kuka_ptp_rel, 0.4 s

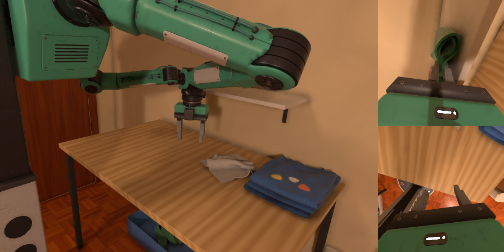R joints 59 58 -92 127 59 -79 43, 393 -243 263, 0 -1 -100, 50 -87 1, 66. L joints 41 17 -52 85 -25 -52 -22, 796 86 385, 98 0 -22, -22 1 -98, 10. Torso joints 877. Base. Camera -224 -808 584, 69 65 -32, 69 -72 4

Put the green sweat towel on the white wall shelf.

L: PTP_REL {A1 -0.29, A2 -0.04, A3 -0.03, A4 -0.17, A5 -0.43, A6 0.21, A7 0.32}
L: GRIP(6.5)
